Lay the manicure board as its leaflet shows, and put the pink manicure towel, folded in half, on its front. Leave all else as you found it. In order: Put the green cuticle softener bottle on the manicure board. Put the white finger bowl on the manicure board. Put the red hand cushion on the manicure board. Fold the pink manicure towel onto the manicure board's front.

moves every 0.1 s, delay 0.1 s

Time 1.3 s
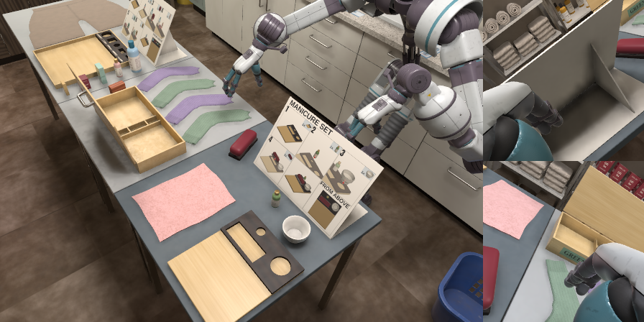C548 R510723554500600499413499451119t521486652i530630654m506630655e548723668 L614721481500600500587500549119t521514652i530370654m506370654e727734473

hold
L500490500e501486488
L499475500e502463471
L499460499e504439457
L501451499e506423454
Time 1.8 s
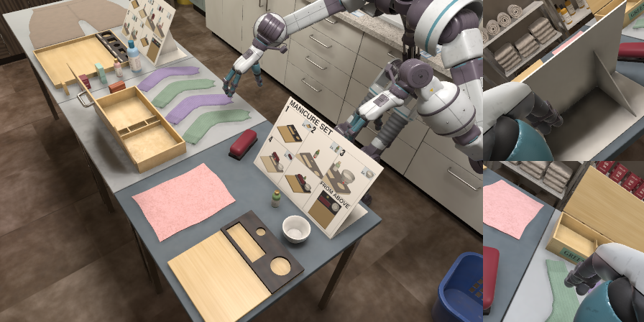C548 R510723554499600499413499451119t521486652i530630654m506630655e548723668 L614714482500600500587500548119t521514652i530370654m506370654e727727468

L502447500e505420459
L501446500e494439471
L500448500
L499450500
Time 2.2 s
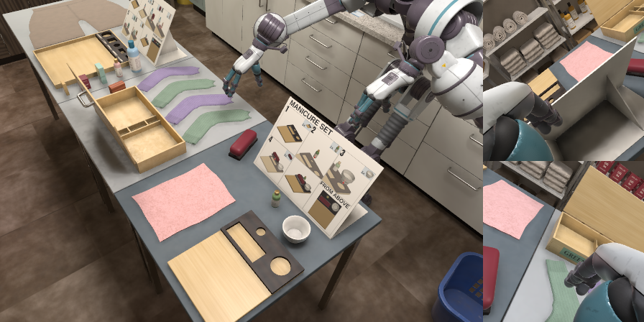C548 R510723554499600499413499451119t521486652i530630654m506630655e548723668 L614693481500600499587500548119t521514652i530370654m506370654e727698451

L499452500
L500452499
L500451500
L500450500
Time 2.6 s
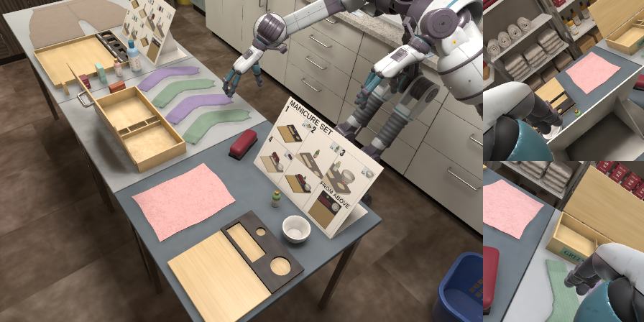C548 R510723554500600499413499451119t521486652i530630654m506630655e548723668 L614673481500600500587500548119t521514652i530370654m506370654e717688446

L500450500
L499453500e471469492
L500457500e483464493
L501470500e493470496
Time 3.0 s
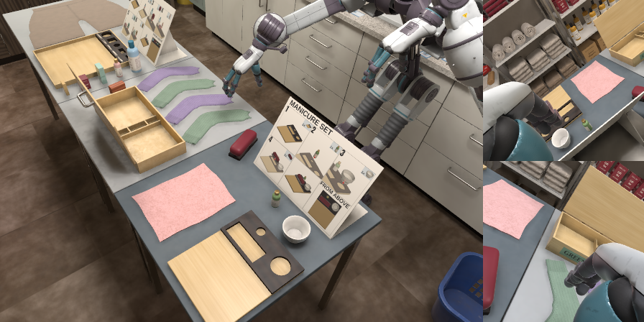C548 R510723554500600499413499451119t521486652i530630654m506630655e548723668 L614653482500600500587500548119t521514652i530370654m506370654e703678442

L501486500e501485498
hold
hold
hold
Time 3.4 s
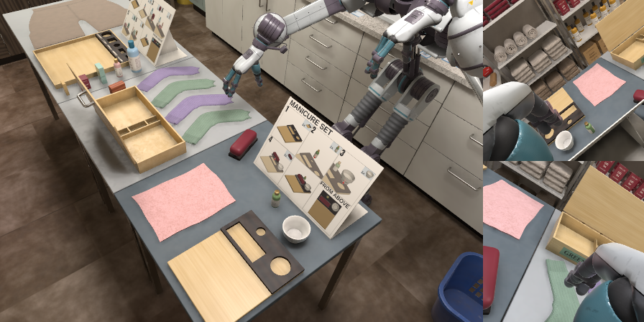C548 R510723554500600499413499451119t521486652i530630654m506630655e548723668 L614647482500600500588500548119t521514652i530370654m506370654e702670441

hold
B501500500
B506502501
B515505503
B526509505
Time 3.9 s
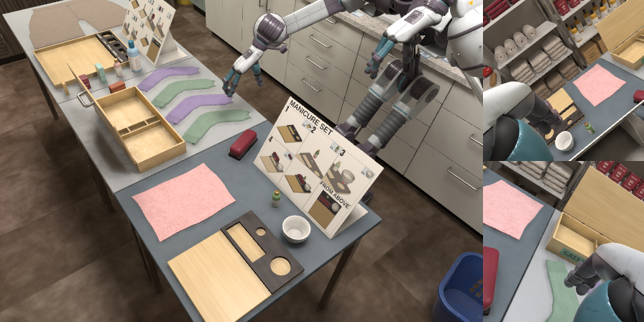C548 R509723553499600499413499451119t521486652i530630654m506630655e547723668 L614647482500600500587500548119t521514652i530370654m506370654e702670440

B537512507
B546515509
B553518510
B559520511
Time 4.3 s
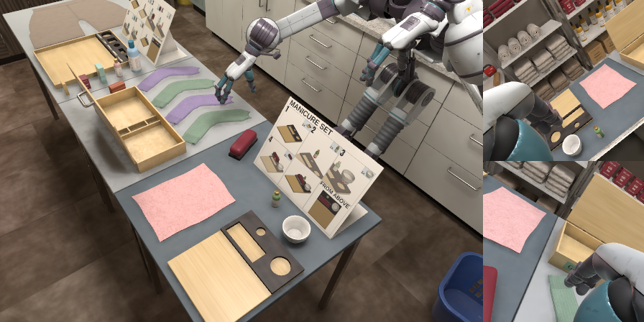C548 R501723539499600499414499450119t521486652i530630654m506630655e536723654 L607647469500600500587500550119t521514652i530370654m506370654e695670430

B564521512
B566522513
B567523513
B567523512
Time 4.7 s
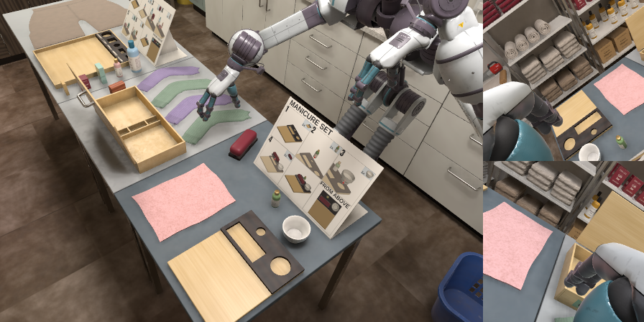C548 R485723513499600499415499447119t521486652i530630654m506630655e517723629 L593647447500600500585500553119t521514652i530370654m506370654e683670410

B564522512
L501499500 B560520512
B554518511
B547516509
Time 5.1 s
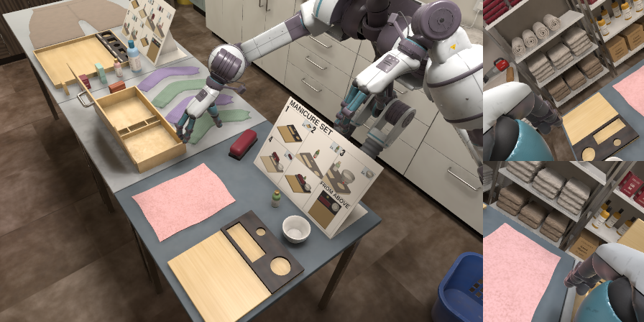C548 R470724484500600500417500444119t521486652i530630654m506630655e498723602 L580648422500600501583499556119t521514652i530370654m506370654e671670390

B538513507
B528509505
B518506503
hold
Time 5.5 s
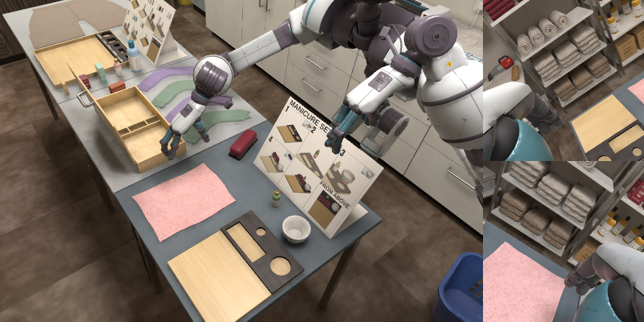C548 R460724466500600500419500442119t521486652i530630654m506630655e486723585 L572648406500600501582499558119t521514652i530370654m506370654e664670376

hold
hold
hold
hold
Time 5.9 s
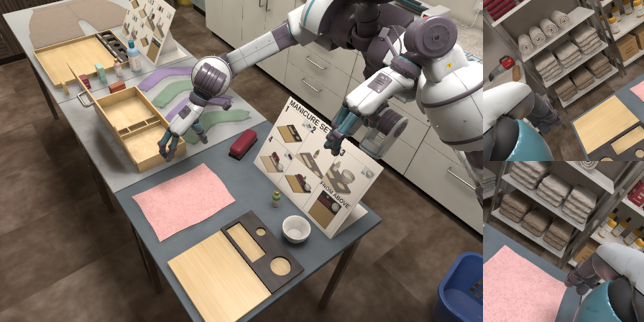C548 R460723466500600499419499442119t521486652i530630654m506630655e485723584 L572647406500600500582500558119t521514652i530370654m506370654e664670375

hold
hold
hold
hold
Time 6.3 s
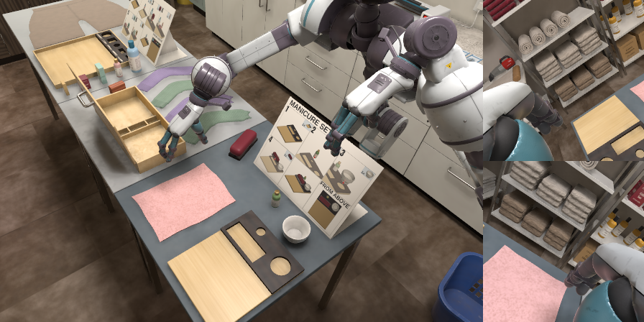C548 R460724465500600499419499442119t521486652i530630654m506630655e485723584 L571647405500600501582500558119t521514652i530370654m506370654e664670375

Le507496500
Le515486502
Le522480503
Le524479504
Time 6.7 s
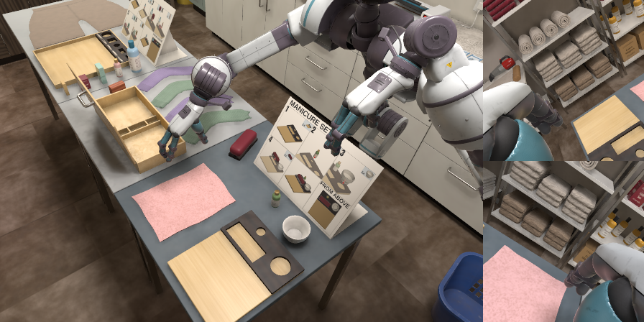C548 R460723465500600499419499442119t521486652i530630654m506630655e485723584 L572647405500600500582500558119t521514652i530370654m506370654e666668375

Le523482504
Le521483504
Le519482505
Le518483505
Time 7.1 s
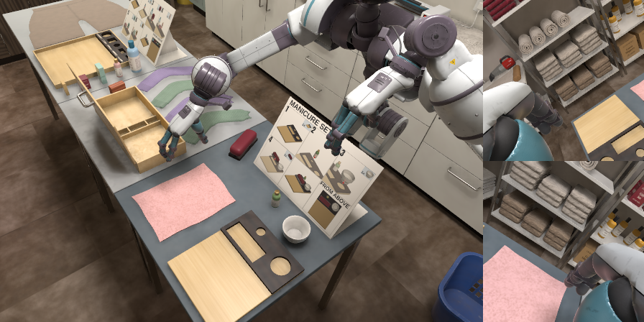C548 R460723465500600499419499442119t521486652i530630654m506630655e485723584 L572647405501600500582499558119t521514652i530370654m506370654e675660376

Le515485505
Le515486505
Le513486505
Le512489504
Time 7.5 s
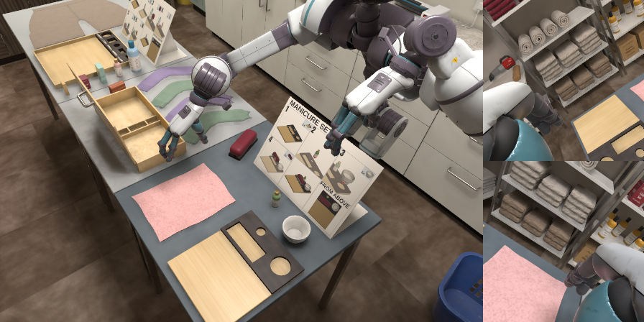C548 R460723465500600499419499442119t521486652i530630654m506630655e485723584 L572647405501600500582499558119t521514652i530370654m506370654e681653378

Le511489504
Re499500500 Le510490504
Le508490503
Re499500500 Le508492504
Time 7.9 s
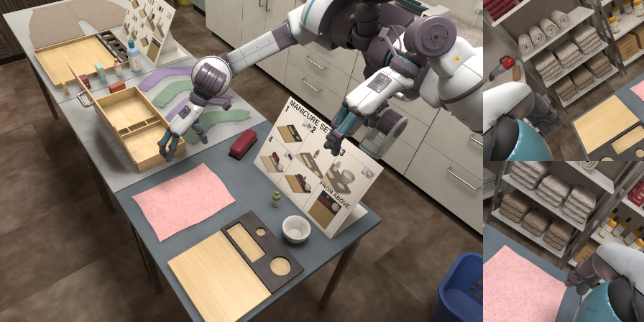C548 R460723465500600499419499442119t521486652i530630654m506630655e485723584 L572647405500600500582500558119t521514652i530370654m506370654e685649380

L500500500e509491505
Le508492504
hold
hold
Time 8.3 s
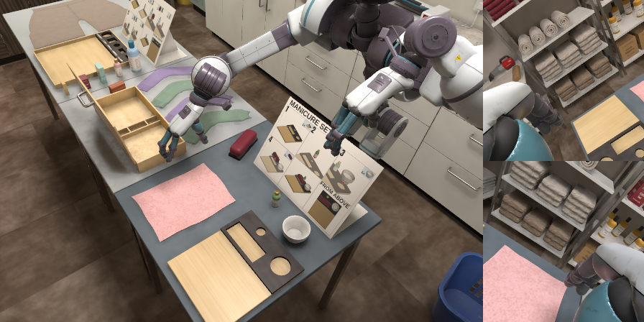C548 R460723465500600499419499442119t521486652i530630654m506630655e485723584 L572647405500600500582500558119t521514652i530370654m506370654e688645381

hold
hold
Rt500501501i500499501m500498500 L498507503500505500500t500499500i500501500m500502500
Rt500505501i500495501m500495500 L495516506500510500500t500495501i500505501m500505500
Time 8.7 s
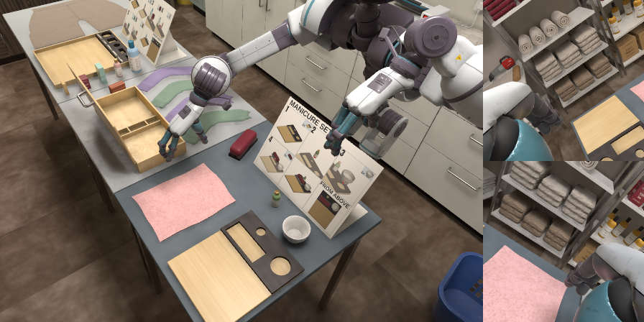C548 R460723465500600499419499442119t521486652i530630654m506630655e485723584 L572647405500600500582500557119t521514652i530370654m506370654e688645381

Rt500508501i500492501m500492500 L493524508500514500500t500492501i500508501m500508500
Rt500511501i500491500m500490500 L491529509500516500500t500490501i500509501m500510500
Rt500511501i500495499m500489500 L489532511501517500500t500490500i500510500m500511500
Ri500497498m500489500 L488534513501518501500t500490500i500510500m500511500
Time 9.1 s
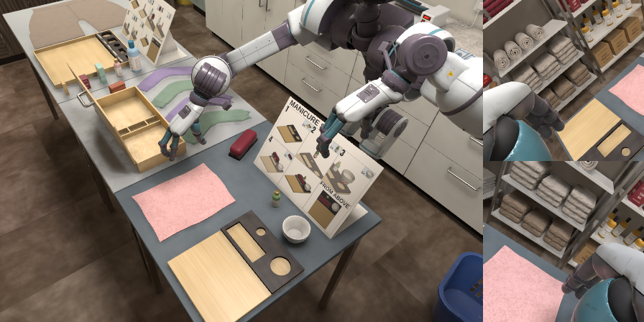C548 R460723465500600499419499442102t521496653i530617657m506620654e485723584 L568658409501600500592499539103t522503653i530381655m506380654e691648382

Ri500496499m500489500 L487536514501519501500t500490500i500510500m500511500
Rt500502498i500493499m500490500 L487539514500519501500t500489500i500510500m500510500
Rt500505499i500491500m500495500 L486541515500518501500t500489500i500510500m500510500
Rt500508500i500490500m500495500 L485544516501518500500t500489500i500510500m500511500e495505498
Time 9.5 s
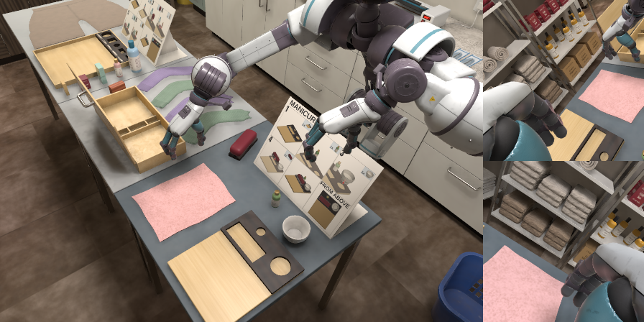C548 R460723465500600499419499442084t521503653i530610655m506606654e485723584 L563673415500600500599500514076t522490653i530394655m506394654e693651382

Rt500510500i500495500m500495500 L483545518501518500500t500490500i500510500m500511500
Rt500504500i500496500m500496500 L482546518501517501500t500499500i500501500m500501500
Rt500503500 L482549519500516501500t500490499i500507499m500503499
Rt500500499 L482548519500515501500t499500500i500504500m500503500
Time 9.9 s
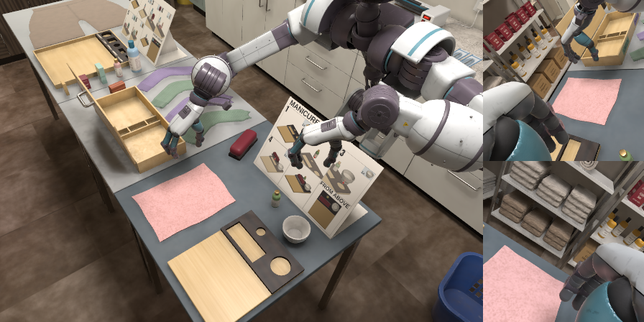C548 R460723465500600499419499442070t521512653i530602655m506602655e485722584 L556691422501600500599500489058t522481653i530403655m506403654e689654381

Rt500506500i500496500m500498500 L482548520500515501500t500498500
Rt500502500i500499500m500499500 L481547520501513501500t500496500i500503500m500501500e477513492
Rm500501500 L481547520501512500500t501485498i500509498m500503499
Rm500501500 L481546520500511500500t500499500i500499500m500501500
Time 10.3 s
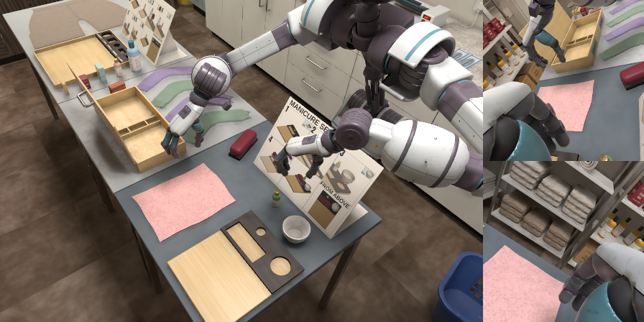C548 R460723465500600499419499442064t521515653i530600655m506600655e485722584 L549711430500600500595500470047t522475653i530409655m506407654e679660378

Ri500501500 L481545520500509501500
L483543519500508501500
L486535516500506501500
L490526512500504501500e481510499
